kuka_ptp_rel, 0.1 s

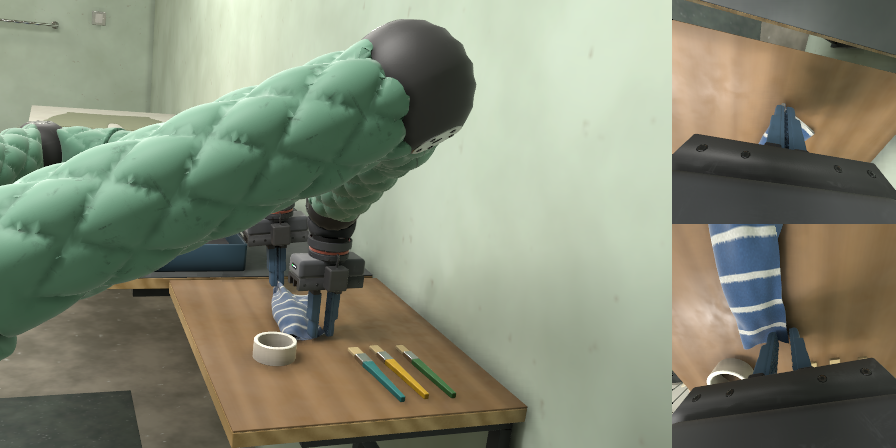R joints 118 7 -119 96 -62 63 165, 713 183 18, 0 0 -100, 100 1 0, 17. L joints 93 66 -88 114 88 -90 -48, 715 396 28, 10 -1 -99, 99 -11 10, 2. Torso joints 482. Camera 215 -846 476, 43 87 -24, 90 -41 11

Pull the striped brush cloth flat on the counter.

R: PTP_REL {A1 0.08, A2 0.08, A3 0.04, A4 0.22, A5 0.06, A6 0.04, A7 0.07}
R: GRIP(13.2)
L: GRIP(3.5)
